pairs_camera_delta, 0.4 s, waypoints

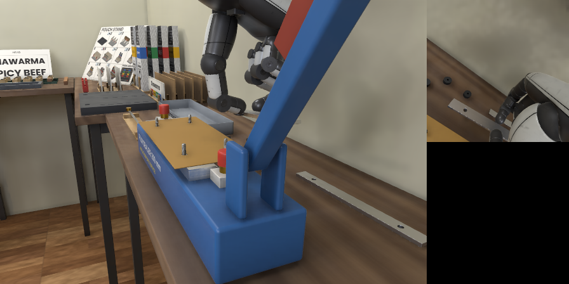R 52 -36 444, -1 95 30, 92 -11 37, 3, tips 24 48 155, 26 81 157, 9 64 89, -15 60 80, -31 60 73. Base. Camera 205, 0 -95 -31

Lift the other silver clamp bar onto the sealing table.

position x=+66 y=+66 z=-39 rotation rx=+0.4 ry=+0.7 rz=-0.4 grip=-3 thumb thumb_x=+1 thumb_y=+7 thumb_z=-3 index index_x=+1 index_y=-6 index_z=-3 middle middle_x=+0 middle_y=+0 middle_z=+0 ring ring_x=+0 ring_y=+0 ring_z=+0 little little_x=+1 little_y=+0 little_z=+0 | base forward=+0 left=+0 turn_left=+0.0
